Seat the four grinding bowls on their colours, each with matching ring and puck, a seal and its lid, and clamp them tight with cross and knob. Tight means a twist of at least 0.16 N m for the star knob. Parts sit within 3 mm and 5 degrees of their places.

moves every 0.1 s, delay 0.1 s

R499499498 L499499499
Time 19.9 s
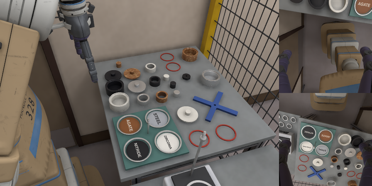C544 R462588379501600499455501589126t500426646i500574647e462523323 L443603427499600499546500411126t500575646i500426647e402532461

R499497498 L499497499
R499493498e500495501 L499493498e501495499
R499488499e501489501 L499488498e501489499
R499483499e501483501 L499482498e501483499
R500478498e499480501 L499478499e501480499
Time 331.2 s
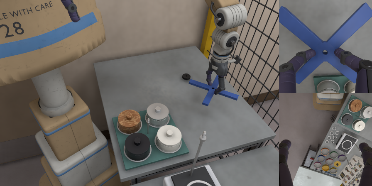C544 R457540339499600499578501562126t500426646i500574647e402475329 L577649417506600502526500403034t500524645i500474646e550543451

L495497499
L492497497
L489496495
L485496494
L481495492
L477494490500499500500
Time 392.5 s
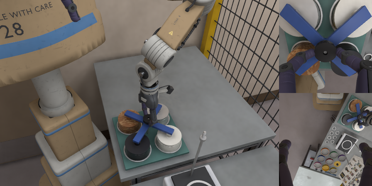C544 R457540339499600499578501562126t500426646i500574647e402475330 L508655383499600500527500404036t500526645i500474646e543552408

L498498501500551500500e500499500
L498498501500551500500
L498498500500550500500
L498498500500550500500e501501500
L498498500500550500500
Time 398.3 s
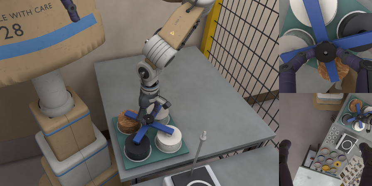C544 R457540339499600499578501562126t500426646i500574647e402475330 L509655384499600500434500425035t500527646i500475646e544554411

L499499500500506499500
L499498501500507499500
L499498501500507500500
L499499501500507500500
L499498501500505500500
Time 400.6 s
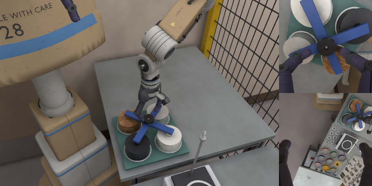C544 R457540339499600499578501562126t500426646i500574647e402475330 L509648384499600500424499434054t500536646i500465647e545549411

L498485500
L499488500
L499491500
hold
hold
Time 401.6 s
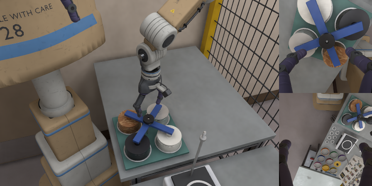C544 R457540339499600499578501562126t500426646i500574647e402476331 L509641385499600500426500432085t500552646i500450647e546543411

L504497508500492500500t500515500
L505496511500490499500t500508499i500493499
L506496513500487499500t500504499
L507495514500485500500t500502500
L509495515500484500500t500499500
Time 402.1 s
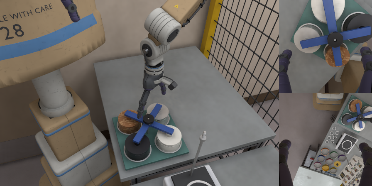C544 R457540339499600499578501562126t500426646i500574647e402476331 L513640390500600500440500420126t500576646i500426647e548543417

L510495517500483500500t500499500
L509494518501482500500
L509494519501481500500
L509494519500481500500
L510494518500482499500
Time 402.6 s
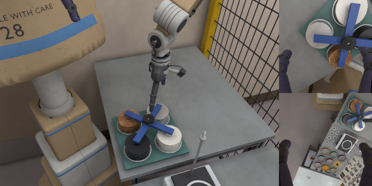C544 R457540339499600499578501562126t500426646i500574647e402476330 L518638399499600500468500405126t500575646i500426647e551541430

L510493517500483499500
L509494517500483500500
L508494517500484500500
L507494515501485500500
L507495513501486500500
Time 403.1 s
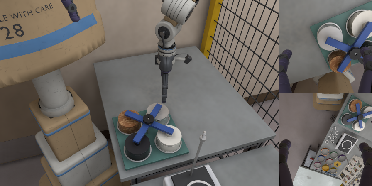C544 R457540339499600499578501562126t500426646i500574647e402476330 L523635407499600499498499400126t500575646i500426647e551540444

L507495512500487500500
L506496512500489500500
L505497510500490500500e497496513
L504497509500491500500
L503496507500493499500
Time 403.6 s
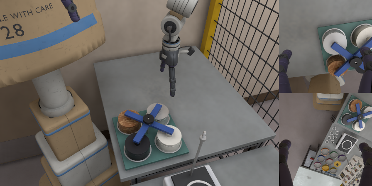C544 R457540339499600499578501562126t500426646i500574647e402476330 L527634413499600499520500402126t500575646i500426647e550539454

L502496506501494499500
L502497505501495500500
L501498504500497500500
L501498503500498500500
hold
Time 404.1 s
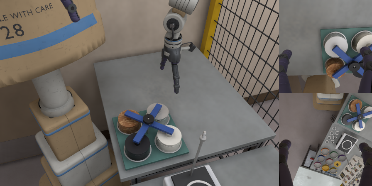C544 R457540339499600499578501562126t500426646i500574647e402476330 L529633415499600500528500404126t500575646i500426647e548538458

hold
L498499500
hold
hold
hold
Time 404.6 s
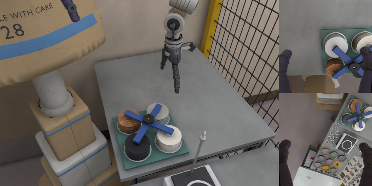C544 R457540339499600499578501562126t500426646i500574647e402476330 L529633415499600500529500404126t500575646i500426647e548538458

hold
hold
hold
hold
hold
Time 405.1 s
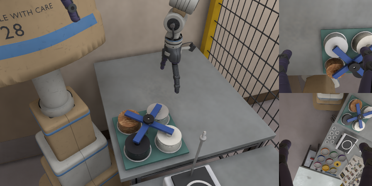C544 R457540339499600499578501562126t500426646i500574647e402476330 L529633415499600500529500404126t500575646i500426647e548538458

done
